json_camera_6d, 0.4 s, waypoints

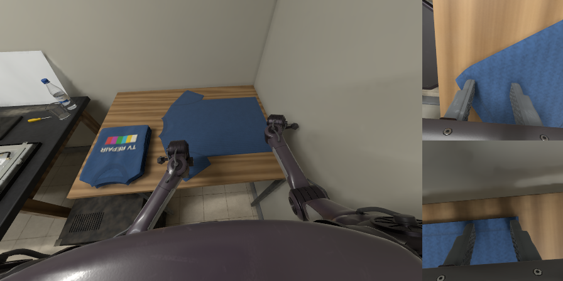R 370 23 811, 34 52 78, 9 81 -58, 44. L -126 155 714, 0 59 81, -9 -81 59, 44. Base. Head -5 54. Camera 691, 0 -58 -81
{"right": {"position": [0.370, 0.023, 0.811], "rotation": [0.936, -0.268, -0.228, 0.091, 0.809, -0.581], "gripper": 0.044}, "left": {"position": [-0.126, 0.155, 0.714], "rotation": [-0.996, 0.071, -0.053, -0.089, -0.806, 0.585], "gripper": 0.044}, "base": [0.000, 0.000, 0.000], "head": [-0.088, 0.943]}

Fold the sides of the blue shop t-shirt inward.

{"right": {"position": [0.372, 0.027, 0.816], "rotation": [0.936, -0.268, -0.228, 0.091, 0.809, -0.580], "gripper": 0.044}, "left": {"position": [-0.126, 0.158, 0.718], "rotation": [-0.996, 0.071, -0.053, -0.089, -0.806, 0.586], "gripper": 0.044}, "base": [0.000, 0.000, 0.000], "head": [-0.087, 0.943]}
